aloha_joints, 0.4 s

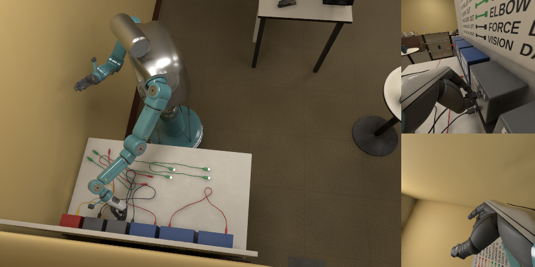R joints 36 2 -48 124 -11 -20 157, 370 106 526, -15 70 70, 98 21 0, 53, tips 16 0 124, 15 93 126, 7 43 74. L joints 58 34 3 40 -33 -94 132, 475 702 172, 27 52 -81, 89 -45 0, 3, tips 10 -35 123, 16 -61 126, 7 -45 62. Torso joints 381. Base. Camera 105 1068 1781, -11 -36 -92, -92 39 -4
[1.020, 0.585, 0.048, 0.693, -0.573, -1.646, 2.308, 0.03, 0.010, -0.035, 0.123, 0.016, -0.061, 0.126, 0.007, -0.045, 0.062, 0.634, 0.035, -0.841, 2.171, -0.187, -0.354, 2.747, 0.55, 0.016, 0.000, 0.124, 0.015, 0.093, 0.126, 0.007, 0.043, 0.074, 0.381, 0.000, 0.000, 0.000]

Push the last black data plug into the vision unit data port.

[0.963, 0.580, 0.063, 0.807, -0.565, -1.708, 2.280, 0.11, 0.011, -0.028, 0.123, 0.016, -0.068, 0.125, 0.007, -0.045, 0.064, 0.463, -0.109, -0.794, 2.071, -0.154, -0.063, 2.829, 0.30, 0.017, 0.018, 0.106, 0.016, 0.077, 0.107, 0.007, 0.043, 0.074, 0.381, 0.000, 0.000, 0.000]
